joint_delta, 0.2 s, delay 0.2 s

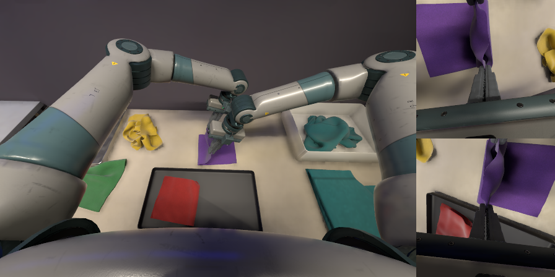R joints 90 28 -112 123 -104 51 -88, 454 -5 108, -3 36 -93, 8 -93 -36, 4. L joints 89 1 -110 80 90 -91 -96, 592 6 107, -3 36 -93, -9 93 36, 2. Torso joints 763. Base. Camera 129 2 677, 56 2 -83, 3 -100 0

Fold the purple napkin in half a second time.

R465581478507470440443502 L463406480379493473468501 T502 B500500500
